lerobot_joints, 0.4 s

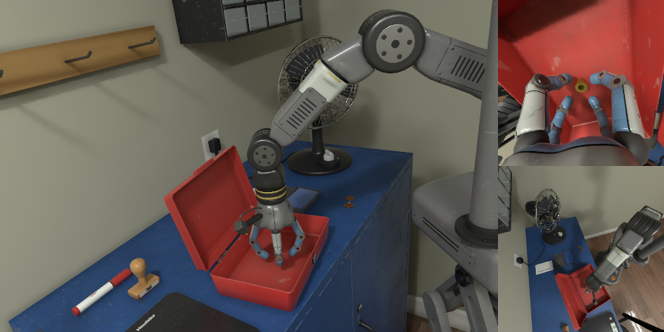R joints -74 55 80 1 45 84, 146 445 35, -1 0 -100, 98 -18 -1, 40, tips 0 -27 123, 27 0 123, 0 27 123, -27 0 123. Torso joints 330. Camera -507 555 523, 91 -10 -40, -17 -98 -13
{"j1.pos": -74.0, "j2.pos": 54.8, "j3.pos": 79.9, "j4.pos": 0.6, "j5.pos": 45.1, "j6.pos": 83.7, "grip.pos": 32, "thumb_x.pos": 0.0, "thumb_y.pos": -26.9, "thumb_z.pos": 123.0, "index_x.pos": 26.7, "index_y.pos": 0.0, "index_z.pos": 123.0, "middle_x.pos": 0.0, "middle_y.pos": 26.7, "middle_z.pos": 123.2, "ring_x.pos": -26.8, "ring_y.pos": 0.0, "ring_z.pos": 123.1, "t1.pos": 330.0}

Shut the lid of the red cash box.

{"j1.pos": -67.0, "j2.pos": 42.5, "j3.pos": 89.0, "j4.pos": 17.2, "j5.pos": 42.7, "j6.pos": 66.1, "grip.pos": 67, "thumb_x.pos": 0.0, "thumb_y.pos": -49.1, "thumb_z.pos": 123.1, "index_x.pos": 48.6, "index_y.pos": 0.0, "index_z.pos": 123.0, "middle_x.pos": 0.0, "middle_y.pos": 48.6, "middle_z.pos": 123.2, "ring_x.pos": -48.7, "ring_y.pos": 0.0, "ring_z.pos": 123.1, "t1.pos": 330.0}
